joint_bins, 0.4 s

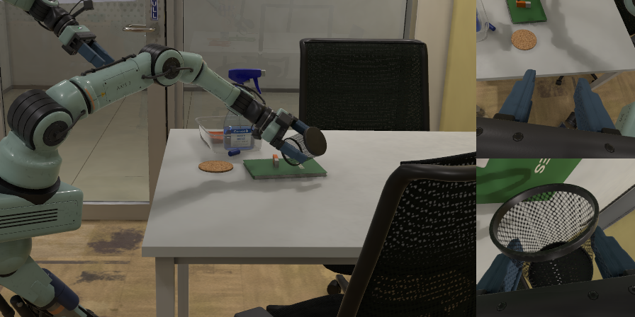R joints -6 59 -19 54 -79 46 136, 627 -369 845, 47 -71 -52, 87 25 43, 81. L joints -16 -16 -6 128 34 41 101, 280 66 1060, 34 -71 -62, -87 -48 7, 49. Torso joints 280. Camera -776 -1400 1337, 70 65 -29, 68 -73 2

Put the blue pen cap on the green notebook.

148 93 159 152 157 91 87 194 122 180 142 118 147 55 141 68 128
